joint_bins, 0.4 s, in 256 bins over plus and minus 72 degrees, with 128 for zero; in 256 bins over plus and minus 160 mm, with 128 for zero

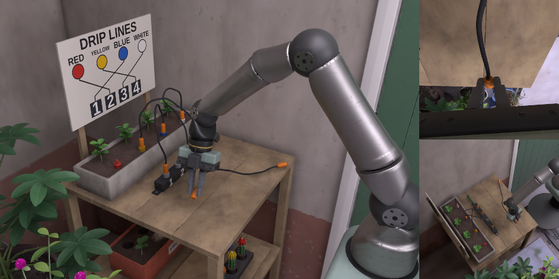R joints -4 31 -9 104 29 53 59, 541 45 88, -5 31 -95, -99 -15 0, 15. Torso joints 529. Base. Camera 41 819 790, 44 -75 -50, -86 -51 1

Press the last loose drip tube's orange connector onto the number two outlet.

107 133 111 116 89 120 141 1 128 128 128 128
